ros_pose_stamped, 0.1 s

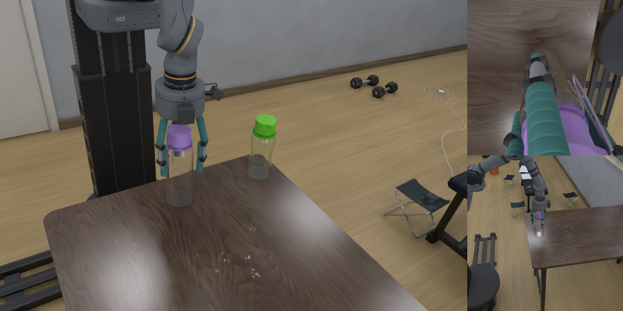R 588 -40 113, 0 0 -100, -70 -72 0, 77. Camera 1232 -327 642, -68 45 -58, 51 86 8
pose: {position: {x: 0.5880, y: -0.0395, z: 0.1132}, orientation: {x: 0.926, y: -0.376, z: 0.000, w: 0.001}}
gripper: {position: 0.0768}

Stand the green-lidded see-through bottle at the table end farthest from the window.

pose: {position: {x: 0.5880, y: -0.0395, z: 0.1242}, orientation: {x: 0.926, y: -0.376, z: 0.000, w: 0.001}}
gripper: {position: 0.1168}
